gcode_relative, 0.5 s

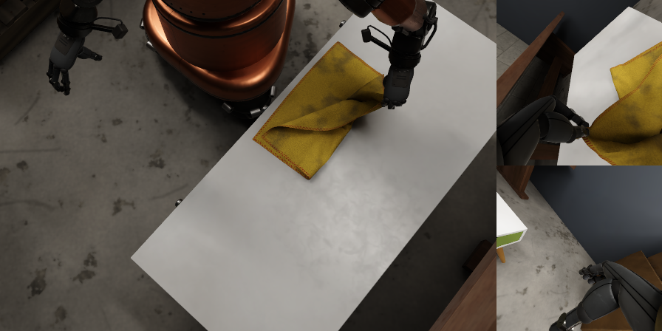R 488 82 715, 0 0 -100, 100 0 0, 81, tips 13 -10 103, 18 89 104, 3 90 105, -11 90 102. L 66 592 582, 0 1 -100, -82 -57 -1, 0, tips 9 -36 105, 15 -43 106, 5 -38 53, -8 -36 47. Camera 595 685 1678, -18 -20 -96, -66 75 -3

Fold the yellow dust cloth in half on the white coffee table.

T2 G91 G1 X-4.0 Y0.1 Z-5.7
